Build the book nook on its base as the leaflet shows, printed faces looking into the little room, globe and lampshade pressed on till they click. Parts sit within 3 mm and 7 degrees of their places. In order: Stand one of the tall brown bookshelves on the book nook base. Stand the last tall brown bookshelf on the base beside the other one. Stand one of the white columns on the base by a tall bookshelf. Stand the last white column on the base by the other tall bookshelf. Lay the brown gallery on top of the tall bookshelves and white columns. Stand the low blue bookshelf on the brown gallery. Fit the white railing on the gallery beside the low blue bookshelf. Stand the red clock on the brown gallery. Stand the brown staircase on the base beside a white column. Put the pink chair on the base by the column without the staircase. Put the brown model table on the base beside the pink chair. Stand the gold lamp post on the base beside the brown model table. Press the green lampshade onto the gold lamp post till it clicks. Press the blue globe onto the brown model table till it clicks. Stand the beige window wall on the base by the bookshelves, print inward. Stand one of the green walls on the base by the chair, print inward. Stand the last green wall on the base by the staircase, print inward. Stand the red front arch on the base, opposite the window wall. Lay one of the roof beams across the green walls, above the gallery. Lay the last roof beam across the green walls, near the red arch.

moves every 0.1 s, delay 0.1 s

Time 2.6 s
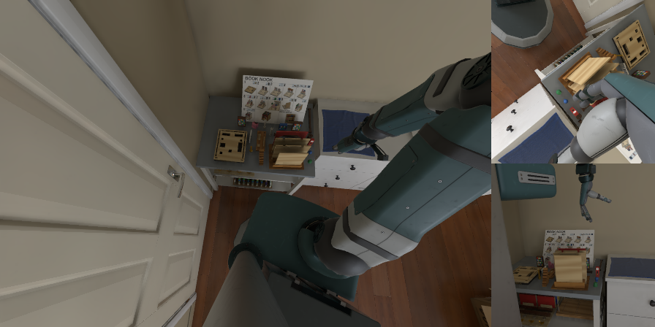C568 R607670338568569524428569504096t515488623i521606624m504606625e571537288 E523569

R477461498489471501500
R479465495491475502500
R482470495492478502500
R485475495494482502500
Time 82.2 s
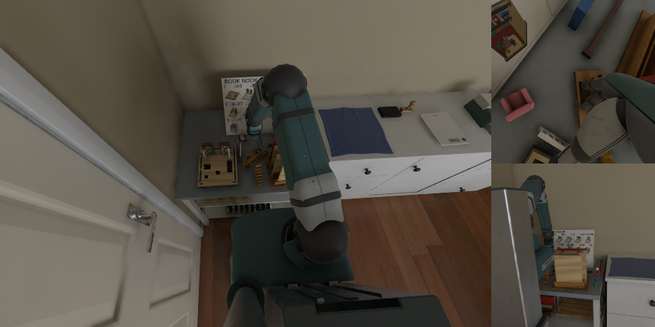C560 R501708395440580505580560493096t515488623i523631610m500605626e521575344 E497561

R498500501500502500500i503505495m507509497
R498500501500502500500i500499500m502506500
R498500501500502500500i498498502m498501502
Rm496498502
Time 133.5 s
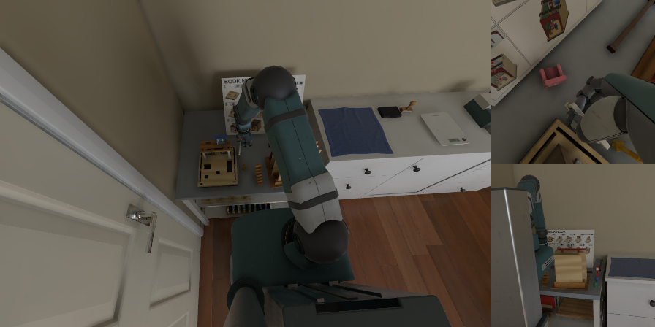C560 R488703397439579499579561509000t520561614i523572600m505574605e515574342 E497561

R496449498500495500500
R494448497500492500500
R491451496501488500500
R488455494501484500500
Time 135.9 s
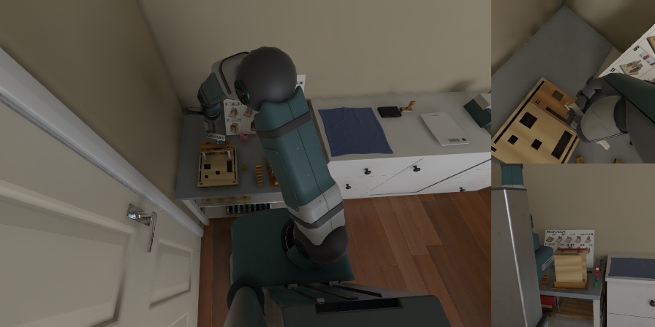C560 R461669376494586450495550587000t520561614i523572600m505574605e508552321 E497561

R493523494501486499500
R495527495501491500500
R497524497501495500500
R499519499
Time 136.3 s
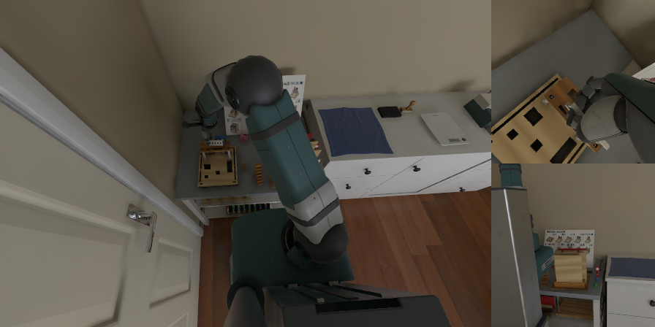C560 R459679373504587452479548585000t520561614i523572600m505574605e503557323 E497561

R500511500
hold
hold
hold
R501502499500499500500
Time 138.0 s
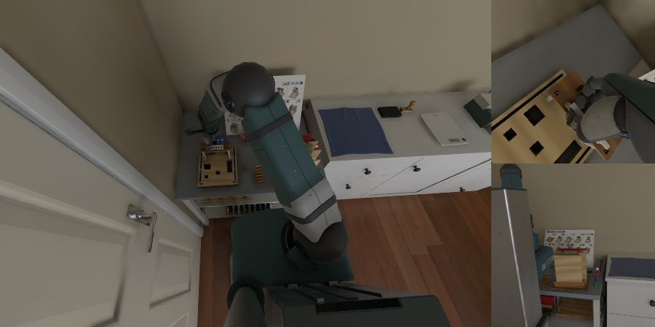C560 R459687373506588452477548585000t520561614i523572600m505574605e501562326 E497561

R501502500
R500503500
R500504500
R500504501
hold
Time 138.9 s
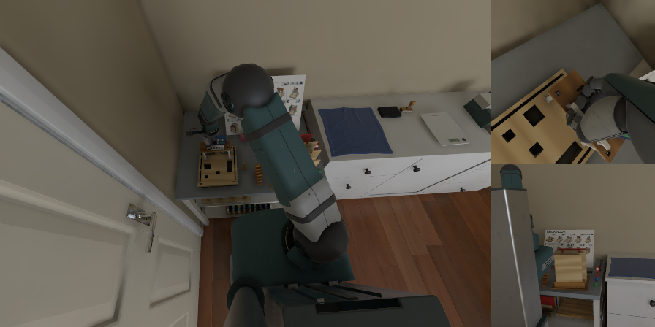C560 R459689373506588452476548585000t520560614i523572600m505573605e501563327 E497561

Rt497491505
Rt498490504i500501500
Rt499493503m500501500
Rt500496502
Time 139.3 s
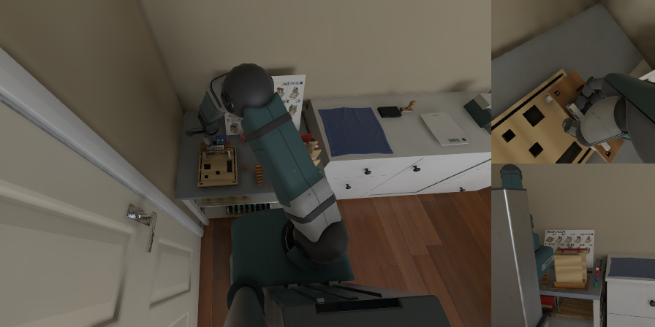C560 R459689373506588452476548585008t517549621i523572600m505573605e501563327 E497561

hold
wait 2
R499500504
R499499507
R499494505
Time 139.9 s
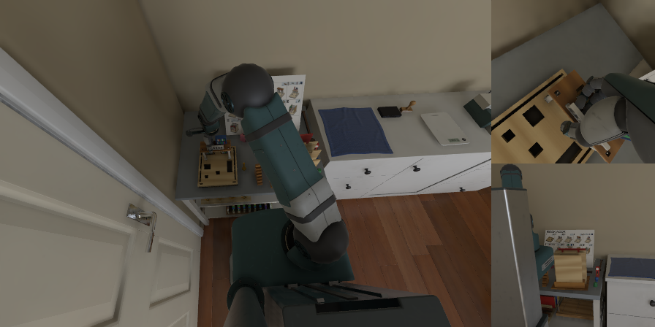C560 R459689374506588452477548585011t517546622i523572600m505573604e501563327 E497561

R500489501
R499483498499499499500t500499500
R499480495497496497500t499499500
R503476494495491495500
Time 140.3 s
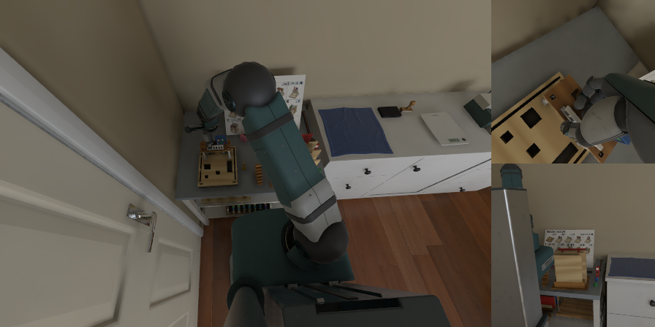C560 R459684375507587452476548584012t517546622i523573600m505574605e501561326 E497561

R510472494493486494500
R524475497493481494500
R539481502494477495500
R551492508496478497500
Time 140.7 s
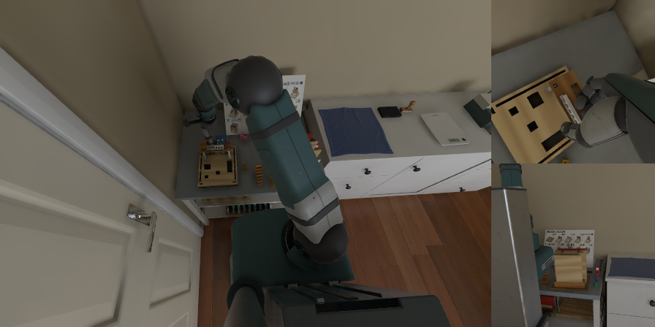C560 R465673373524582448465557574013t516545622i523573600m505574605e504557324 E497561

R556501513499480499500
R558507514500482500500
R557508514500483500500
R558508515500483500500
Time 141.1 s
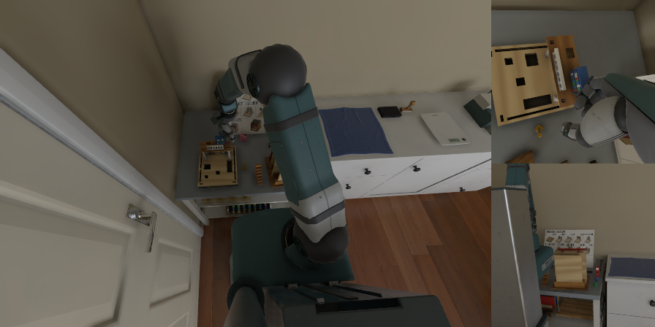C560 R489672377541580456445560558013t516545622i523573600m505574605e514554326 E497561

R558508515501483500500
R558508514501483500500
R558508513501483500500
R558509513501484500500
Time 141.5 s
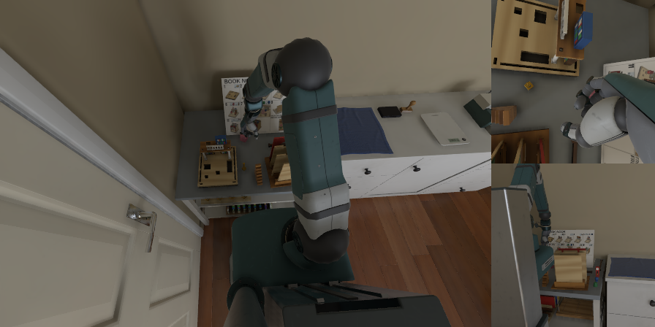C560 R515676384551580469432560543013t516545622i523573600m505574605e525554331 E497561

R558510512500485500500
R558512511500485500500
R558514509500485500500
R559515508500485500500
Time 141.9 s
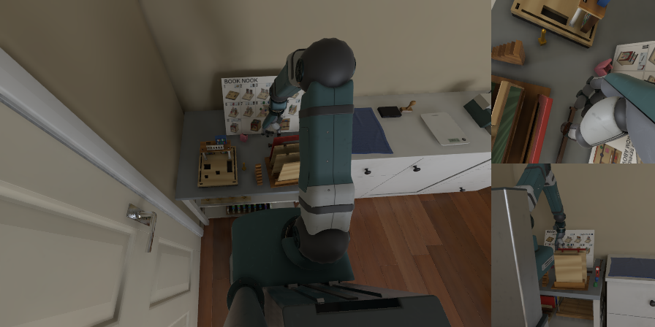C560 R540680390557580482424560527013t516545622i523573600m505574605e537557335 E497561

R558515507500486500500
R557515507500486500500
R557516506500485500500
R557517505500485500500
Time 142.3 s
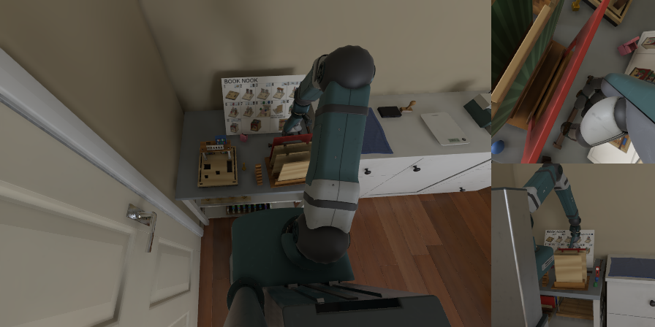C560 R566687394560580494421560509013t516545622i523573600m505574605e550563339 E497561

R554517503500485500500
R543516500500487500500
R530513498500489500500
R516507498
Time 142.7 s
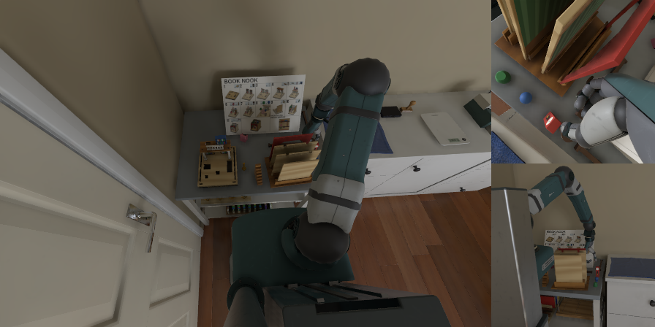C560 R589695396560580506421560492013t516545622i523573600m505574605e563570341 E497561

R504502500500498500500
R499500500
R499500500
Rt499490502
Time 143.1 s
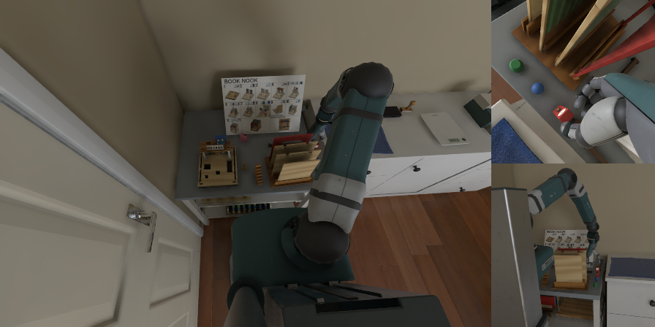C560 R593697395559580510421560487013t516545622i523573600m505574605e565572341 E497561

Rt499487502
Rt499489502
hold
hold
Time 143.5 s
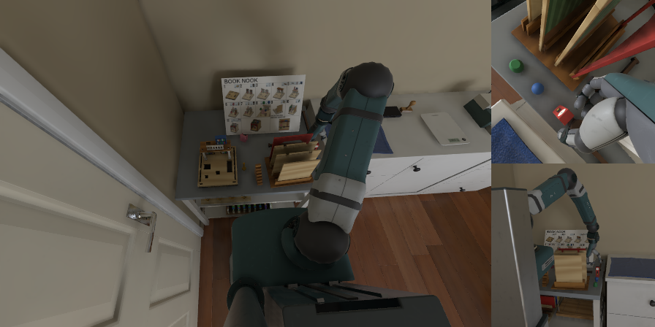C560 R593697395559580510421560487023t515535624i523573600m505574605e565572341 E497561

hold
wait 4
R502511500
R503522500500501500500
R502523500
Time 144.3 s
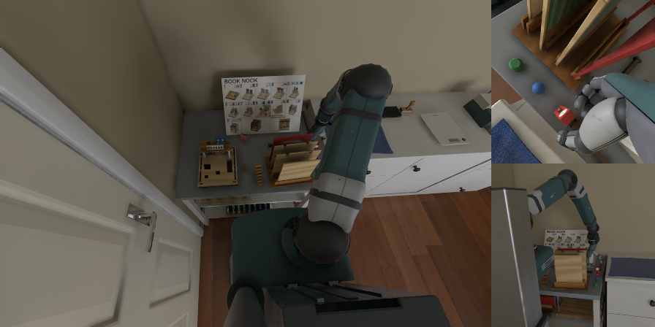C560 R594700395559580509421560487025t515533624i523573600m505574605e566573342 E497561

R501517500
R501511499
R503506500
hold
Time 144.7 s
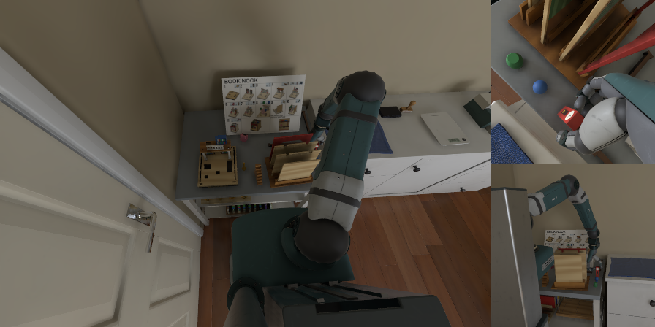C560 R594707395559580509421560488025t515533624i523573600m505574605e567579345 E497561

hold
hold
R500500500t500505500
Rt501510497
Rt501510497
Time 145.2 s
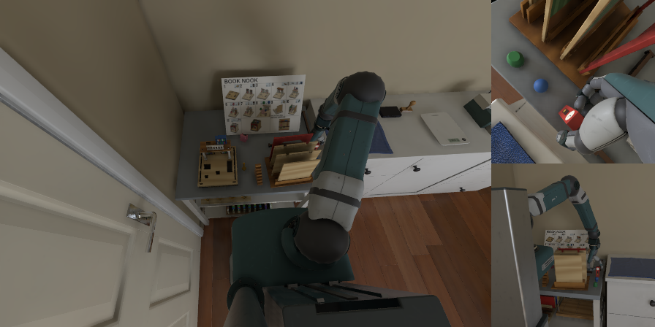C560 R595707395559580509421560488024t515534624i523573600m505574605e567580345 E497561

Rt502510497
Rt502510496
Rt501510496
Ri500499500
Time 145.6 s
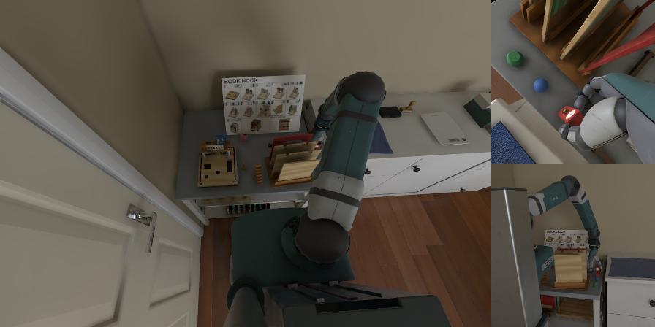C560 R595707395559580509421560488016t516543622i523573600m505574605e567580345 E497561

hold
Rt501507497
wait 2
R500497500
R500492500
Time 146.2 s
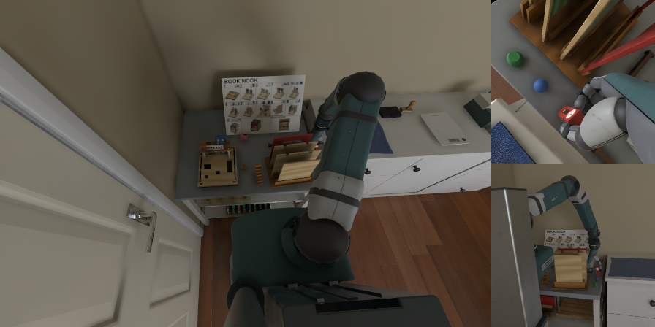C560 R595707395559580509421560488016t517544622i523574600m505575605e567579345 E497561

R500488500
R500488499
R500493500
R500498500
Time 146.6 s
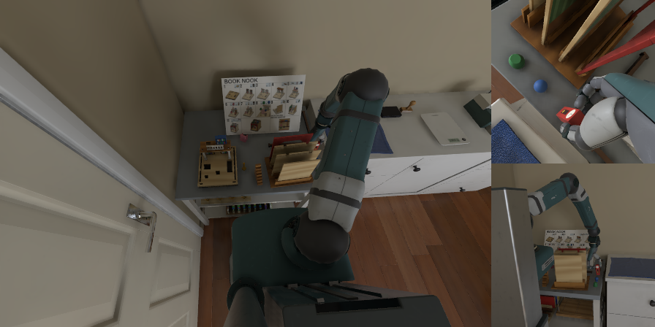C560 R595702395559580509421560488016t517544621i523574600m505575605e567576343 E497561

R500500500
hold
R500498500
R500489500
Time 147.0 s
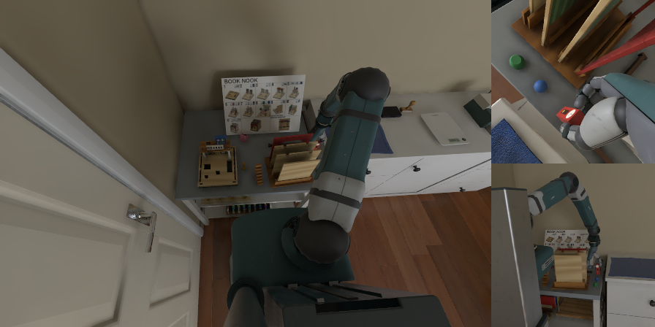C560 R595702395559580509421560488016t517544621i523574600m505575605e567576343 E497561

R499477500
R498464501
R497455501
R494450503
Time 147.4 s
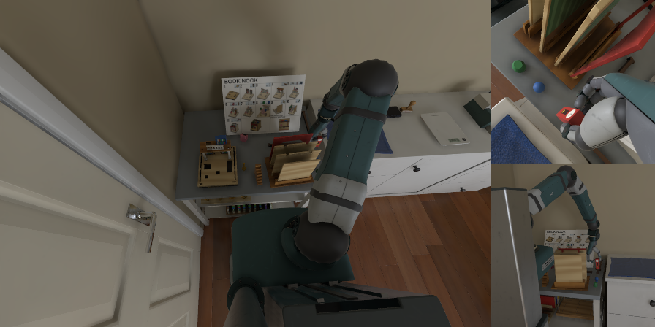C560 R594690396559580509421560488016t517544621i523574600m505575605e565569340 E497561

R490448505
R484450507
R477454510500500500500
R469464514500499500500
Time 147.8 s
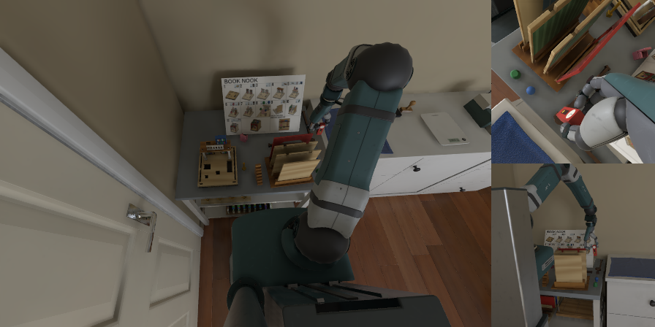C560 R588668398560580510421560488016t517544621i523574600m505575605e560557333 E497561

R460474517
R455486520500499500500t502507497
R452495521501499500500
R451500521
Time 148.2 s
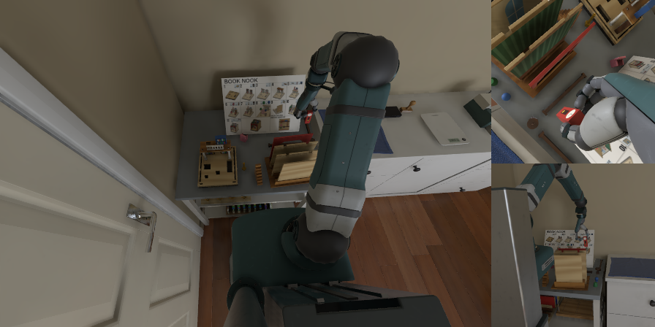C560 R570658406559580511421560487015t517544621i523574600m505575605e551554331 E497561

R451501521
R450500520
R450500518501499500500
R449500514
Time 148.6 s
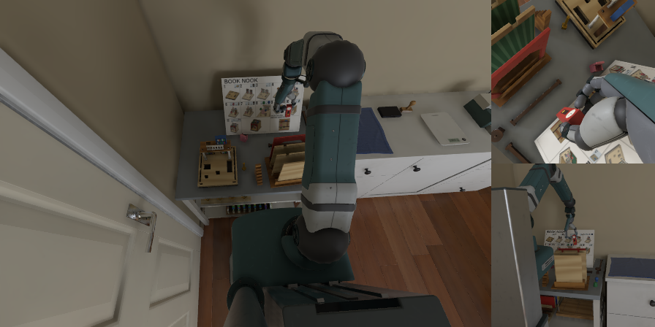C560 R548658415559580511421560487015t517544621i523574600m505575605e542558336 E497561

R448500510501500500500
R447501505501501500500
R447500500
R447500495501501500500
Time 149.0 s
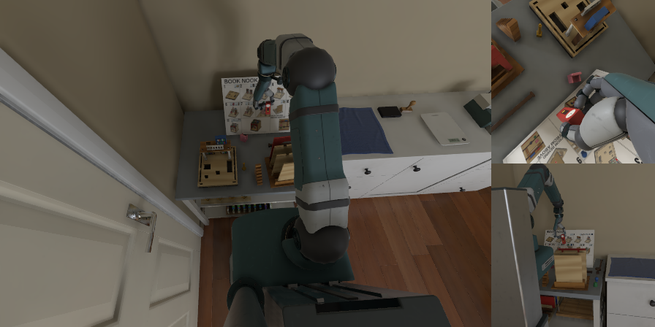C560 R525658418559580512421560488015t517544621i523574600m505575605e531563339 E497561

R448500490
R449500485501500501500
R450500481
R452499477
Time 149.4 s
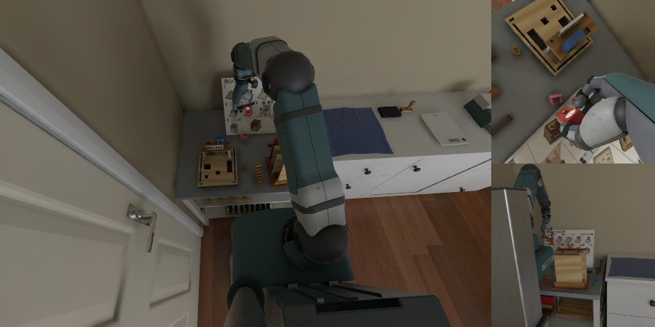C560 R502658413559580513421560489015t517544621i523574600m505575605e521563337 E497561

R453500474
R453500473
R454500473501500501500
R454501473501499501500
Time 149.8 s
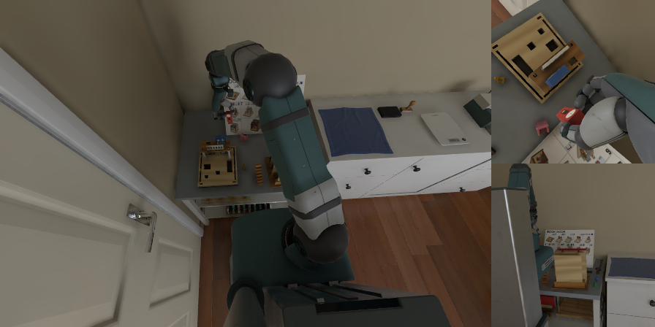C560 R481658402558580513420559489015t517544621i523574600m505575605e511561331 E497561

R455504473
R457513475
R461521478500500501500
R473527485
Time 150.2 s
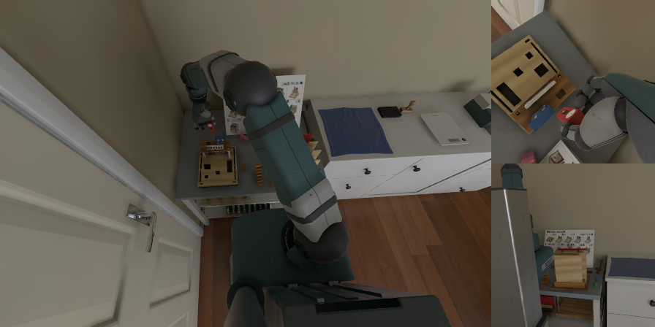C560 R462662391557581514420559488015t517544621i523574600m505575605e502562327 E497561

R486529491
R494525496
R498519499
R500510500
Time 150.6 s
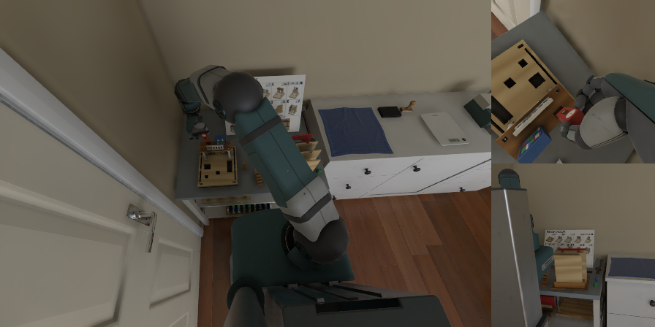C560 R456673387557581514420558488015t517544621i523574600m505575605e496567327 E497561

hold
R501500500
hold
R500500500
R500502500500498500500
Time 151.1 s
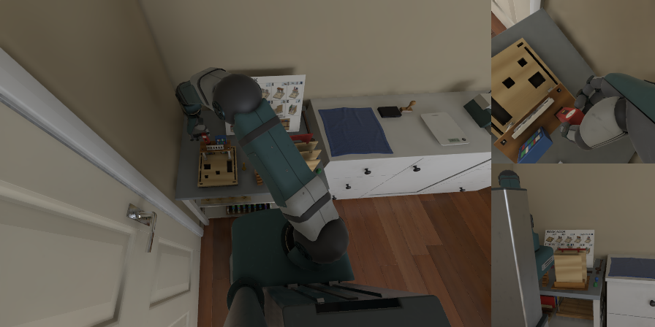C560 R456675387557581514419558488015t517544621i523574600m505575605e496569328 E497561

R501503499500497500500
R501504499500497500500
R501504500500497500500
R501504500
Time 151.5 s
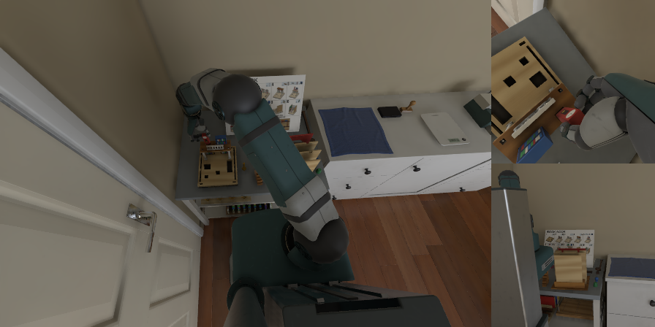C560 R456676387556581516420558486015t517544621i523574600m505575605e495569328 E497561

R500504500
R500504500
R500503500
hold
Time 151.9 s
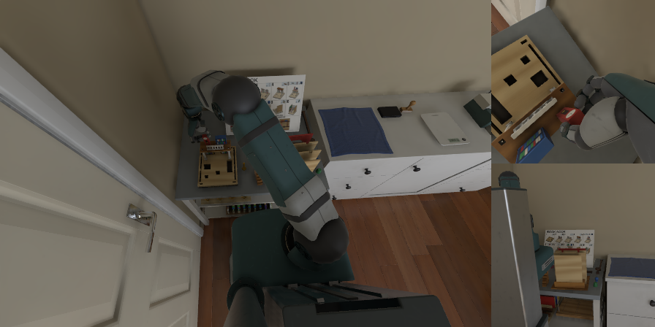C560 R456678387556581517420558485015t517544621i523574600m505575605e495570328 E497561

hold
R500500500
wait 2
R501502501
R502504501
hold
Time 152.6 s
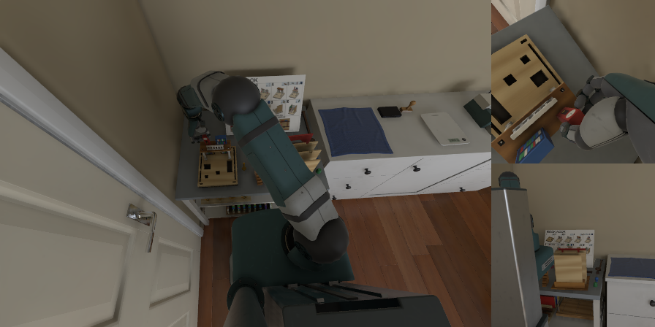C560 R456679387556581517420558485015t517544621i523574600m505575605e495570329 E497561

R501502500
hold
hold
Rt497490503i500499500
Rt499491502i500500501
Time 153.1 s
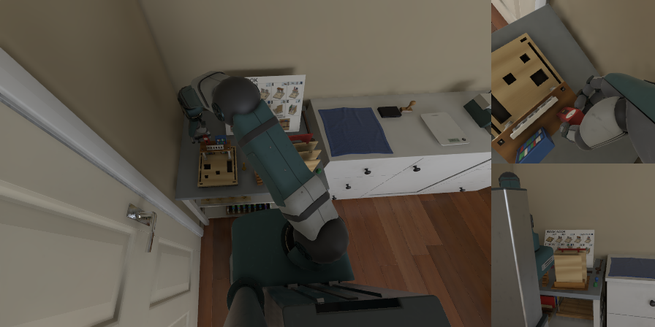C560 R456679387556581517420558485015t517544621i523573599m505574604e495571329 E497561

Rt500491502i500501500
Rt500493501i500501500
Rt499493501
Rt498494501m500501500
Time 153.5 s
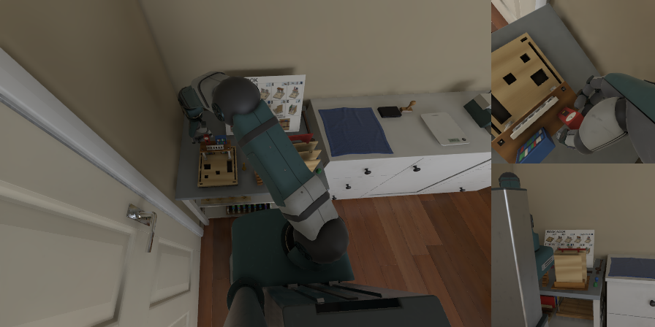C560 R457680387556581517420558485025t517534624i523574600m505574605e495571329 E497561

Rt499497500
Rt499500500
Rt500501500
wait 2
R498499500
R497498499
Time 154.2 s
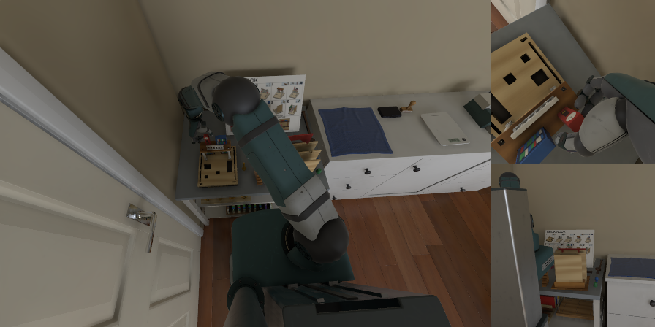C560 R457680387556581517420558485029t515530624i523574600m505575605e495571329 E497561

R498493499
R500486500
R506477497500499500500
R515473493
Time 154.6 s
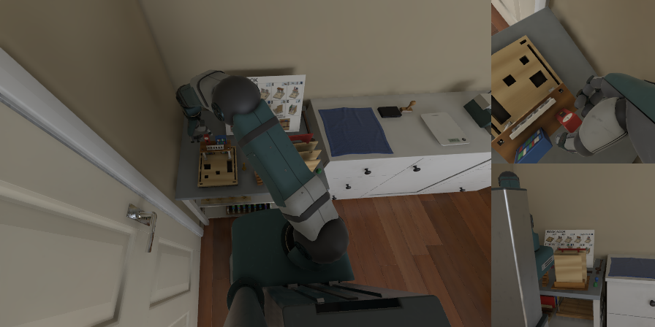C560 R456677387556581517420558485029t515530624i523574600m505575605e495569328 E497561

R531482486499498499500
R545495479499498499500
R551506476499498499500
R552511476499498499500
